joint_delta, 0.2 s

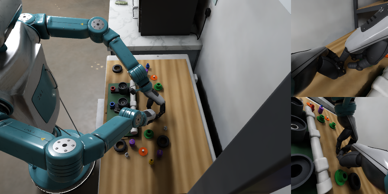R joints 107 31 -120 89 -100 30 -152, 586 -112 41, -1 0 -100, 78 62 -1, 0, tips 32 78 94, 28 111 121, 5 40 64. L joints 95 8 -109 63 81 -28 58, 629 -60 37, -11 -41 -91, -97 25 0, 10, tips 16 -34 124, 22 -59 125, 5 -59 125. Torso joints 278. Base. Camera 526 -589 900, 6 60 -80, 100 -6 3

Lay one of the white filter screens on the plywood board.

R511506506507511508491500t500500500i500498501m500500500 L498500500498501500499490t502480492i498513495m500506498 B500500500
